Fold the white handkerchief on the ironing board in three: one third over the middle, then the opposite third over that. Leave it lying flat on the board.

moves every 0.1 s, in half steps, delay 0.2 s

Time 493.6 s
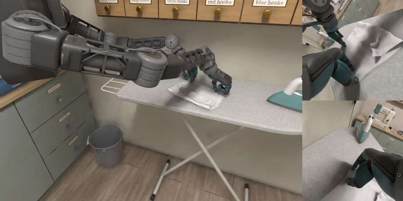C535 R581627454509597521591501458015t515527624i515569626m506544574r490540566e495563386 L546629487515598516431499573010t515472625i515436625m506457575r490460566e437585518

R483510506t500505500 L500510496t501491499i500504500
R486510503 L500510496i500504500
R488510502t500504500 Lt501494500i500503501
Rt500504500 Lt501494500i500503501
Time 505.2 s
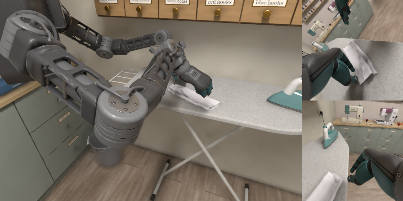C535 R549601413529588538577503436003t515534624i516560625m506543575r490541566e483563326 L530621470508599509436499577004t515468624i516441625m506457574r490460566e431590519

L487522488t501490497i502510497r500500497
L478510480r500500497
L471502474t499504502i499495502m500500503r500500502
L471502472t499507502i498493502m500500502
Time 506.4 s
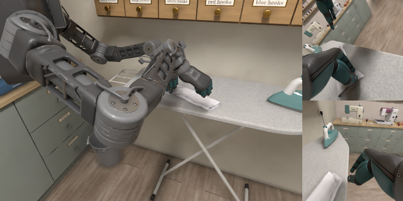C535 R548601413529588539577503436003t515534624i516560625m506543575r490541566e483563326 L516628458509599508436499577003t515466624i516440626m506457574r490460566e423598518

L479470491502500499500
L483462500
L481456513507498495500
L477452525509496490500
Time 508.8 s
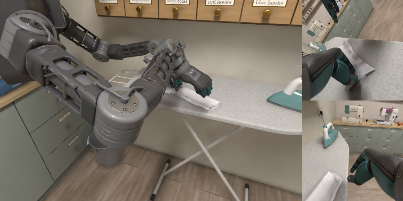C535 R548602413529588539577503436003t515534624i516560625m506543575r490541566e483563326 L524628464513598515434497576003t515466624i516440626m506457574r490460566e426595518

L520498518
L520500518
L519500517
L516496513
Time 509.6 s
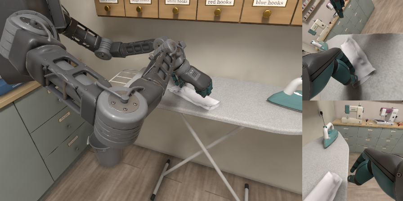C535 R548601413529588539577503436003t515534624i516560625m506543575r490541566e483563326 L531626470514598515434498575003t515466624i516440626m506457574r490460566e429592518

L459462498511496490500
L442458498510496488500
L426452502512498487500
L413452502514498486500
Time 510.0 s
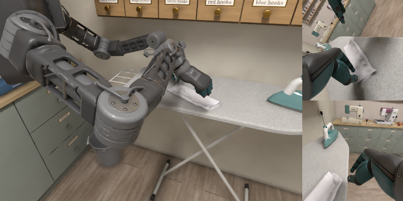C535 R549601413529588539577503436003t515534624i516560625m506543575r490541566e483563326 L526619470518596519433498575003t515466624i516440626m506457574r490460566e427593522

L409454502514498486500
L413462500513498489500
L445478501
hold
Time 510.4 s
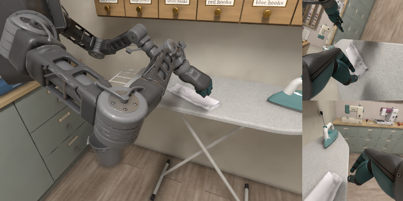C535 R548601413529588539577503436003t515534624i516560625m506543575r490541566e483563326 L510609471528592528432498573003t515466624i516440626m506457574r490460566e417595530

L500500500500500500500
hold
hold
hold
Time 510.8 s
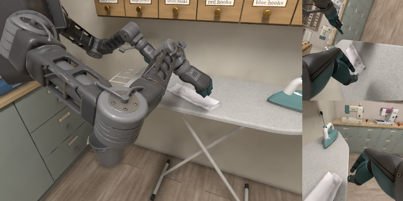C535 R549601413529588539577503436003t515534624i516560625m506543575r490541566e483563326 L503606472531590531431498573003t515466624i516440626m506457574r490460566e413595532

hold
R496494482t500487500i499512500 L496494500t500512500i499488499
R491488463t500482500i499518500 L489490500t500518500i499482499
R488482449 L483486500i499484500
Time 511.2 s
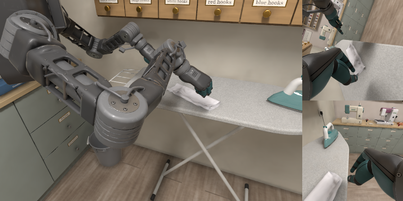C535 R549601413529588539577503436003t515534624i516560625m506543575r490541566e483563326 L503606471531590531432498573003t515466624i516440626m506457574r490460566e413595532

R486480445 L483486500t500509500
R486480445 L481484501
R486480445 L483484500
R486482450 L483484500
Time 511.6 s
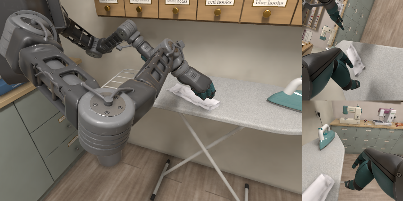C535 R546598404529588539577503436029t515517624i515577625m506543575r490541566e478559318 L500604472531590531432498573028t515483624i515423626m506457574r490460566e412595533

R488484455 L485486501
R493490475 L492492501
hold
hold
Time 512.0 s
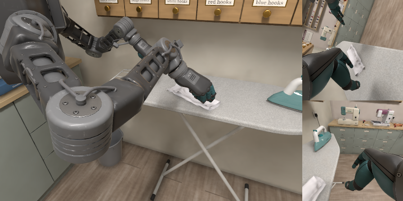C535 R543594394529588539577503436030t515516624i515578625m506543575r490541566e471553309 L496600472531590531432498573030t515484624i515423626m506457574r490460566e411595534

R502500499
hold
hold
hold
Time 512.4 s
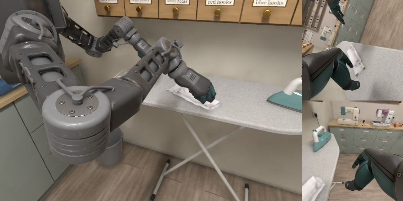C535 R543594392529588538577503436030t515516624i515578625m506543575r490541566e470552308 L496600472531590531432498573030t515484624i515423626m506457574r490460566e411595534

hold
hold
hold
hold
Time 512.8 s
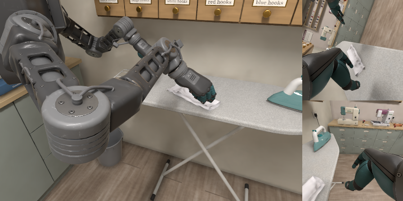C535 R543594392529588538577503436030t515516624i515578625m506543575r490541566e470552308 L496600472531590531432498573030t515484624i515423626m506457574r490460566e411595534

hold
hold
hold
hold
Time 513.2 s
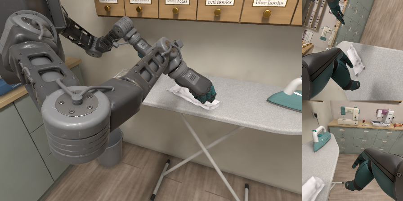C535 R543594392529588538577503436030t515516624i515578625m506543575r490541566e470552308 L496600472531590531432498573030t515484624i515423626m506457574r490460566e411595534

done
